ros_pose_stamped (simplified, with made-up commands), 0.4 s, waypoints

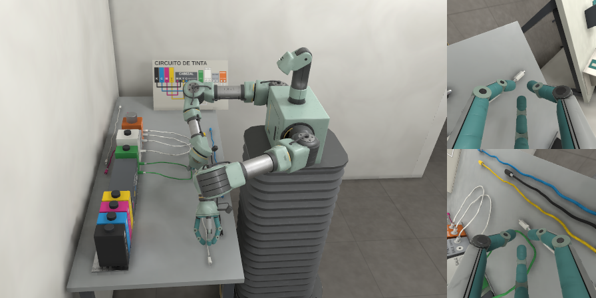R 398 -175 66, 3 -64 -76, -5 76 -65, 24, tips 0 -20 147, 18 11 146, -17 10 146. L 377 304 67, -2 64 -77, -3 77 64, 24, tips 0 20 147, 18 -10 146, -18 -10 147. Base. Camera 475 1329 1181, -11 -82 -56, -99 10 4
right_pose: {position: {x: 0.3983, y: -0.1749, z: 0.0663}, orientation: {x: -0.027, y: 0.939, z: -0.343, w: 0.007}}
right_gripper: {position: 0.0243}
right_thumb: {thumb_x: 0.0000, thumb_y: -0.0197, thumb_z: 0.1471}
right_index: {index_x: 0.0176, index_y: 0.0106, index_z: 0.1464}
right_middle: {middle_x: -0.0174, middle_y: 0.0103, middle_z: 0.1463}
left_pose: {position: {x: 0.3769, y: 0.3036, z: 0.0668}, orientation: {x: 0.016, y: -0.940, z: -0.341, w: 0.005}}
left_gripper: {position: 0.0240}
left_thumb: {thumb_x: 0.0000, thumb_y: 0.0195, thumb_z: 0.1466}
left_index: {index_x: 0.0175, index_y: -0.0100, index_z: 0.1464}
left_middle: {middle_x: -0.0177, middle_y: -0.0100, middle_z: 0.1466}
base: {forward: 0.0000, left: 0.0000, turn_left: 0.000}

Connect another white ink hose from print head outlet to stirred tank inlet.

right_pose: {position: {x: 0.3923, y: -0.1873, z: 0.0299}, orientation: {x: -0.027, y: 0.939, z: -0.344, w: 0.007}}
right_gripper: {position: 0.0245}
right_index: {index_x: 0.0173, index_y: 0.0108, index_z: 0.1460}
right_middle: {middle_x: -0.0180, middle_y: 0.0106, middle_z: 0.1466}
left_pose: {position: {x: 0.3761, y: 0.3241, z: 0.0333}, orientation: {x: 0.016, y: -0.940, z: -0.341, w: 0.006}}
left_gripper: {position: 0.0241}
left_thumb: {thumb_x: 0.0000, thumb_y: 0.0196, thumb_z: 0.1462}
left_index: {index_x: 0.0174, index_y: -0.0101, index_z: 0.1462}
left_middle: {middle_x: -0.0176, middle_y: -0.0099, middle_z: 0.1466}
base: {forward: 0.0001, left: 0.0000, turn_left: 0.000}
